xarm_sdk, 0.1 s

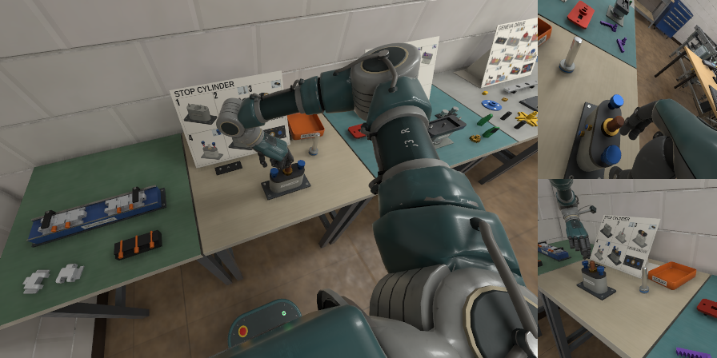R 512 -189 153, -1 0 -100, -33 -94 0, 43, tips 15 17 124, 24 74 126, 7 76 125, -10 40 66, -21 39 60. Base. Head -20 55. Camera 122 -28 671, 54 -20 -82, -34 -94 0
arm.set_servo_cartesian([512.3, -188.7, 152.7, 179.9, 0.8, -19.5])
arm.set_gripper_position(380)
arm.move_thumb(15.2, 17.3, 124.3)
arm.move_index(23.6, 74.1, 125.7)
arm.move_middle(6.7, 76.3, 125.4)
arm.move_ring(-9.6, 40.1, 66.0)
arm.move_little(-21.0, 39.2, 59.6)
base.move(0.0, 0.0, 0.0)
head.move(-20.1, 54.9)

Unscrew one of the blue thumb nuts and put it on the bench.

arm.set_servo_cartesian([511.5, -188.1, 130.1, 179.9, 0.7, -19.4])
arm.set_gripper_position(344)
arm.move_thumb(15.2, 19.8, 124.4)
arm.move_index(23.6, 71.8, 125.7)
arm.move_middle(6.4, 72.8, 125.3)
arm.move_ring(-9.5, 40.1, 66.6)
arm.move_little(-20.8, 39.4, 59.5)
base.move(0.0, -0.1, 0.0)
